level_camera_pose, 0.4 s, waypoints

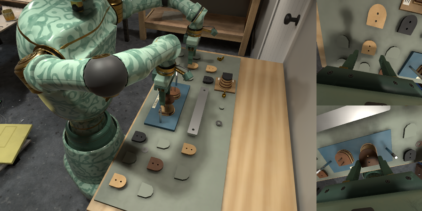R 22 593 649, -1 100 0, -32 0 -95, 50. L 158 619 958, 0 100 0, -31 0 -95, 62. Base. Camera 686, 0 70 71, 100 0 0
R506648412499600500468500405050 L539655489500600500469500405062 B500500500

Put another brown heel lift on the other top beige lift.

R505649412500600500468500405040
